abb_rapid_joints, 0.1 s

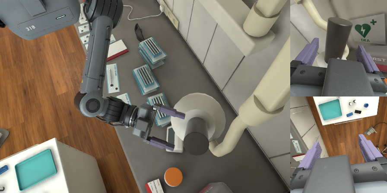R joints 145 6 134 63 84 69 -139, 517 -444 561, 0 0 -100, 0 -100 0, 94. L joints 111 -1 -140 61 -83 -42 166, 753 268 453, 71 71 -3, 56 -59 -58, 94. Torso joints 479. Camera 869 159 1039, -40 11 -91, 41 91 -7
T_ROB_R: MoveAbsJ [145.2,5.9,133.6,63.3,83.7,69.1,-139.5], vmax, fine, tool0;
T_ROB_R: g_MoveTo 94.0;
T_ROB_L: MoveAbsJ [111.1,-1.0,-139.5,60.5,-82.7,-42.4,165.6], vmax, fine, tool0;
T_ROB_L: g_MoveTo 94.0;
Set_torso [479.0];

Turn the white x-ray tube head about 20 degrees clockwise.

T_ROB_R: MoveAbsJ [145.2,5.8,133.5,63.4,83.7,69.0,-139.6], vmax, fine, tool0;
T_ROB_L: MoveAbsJ [110.0,0.3,-137.5,58.7,-81.8,-44.7,162.6], vmax, fine, tool0;
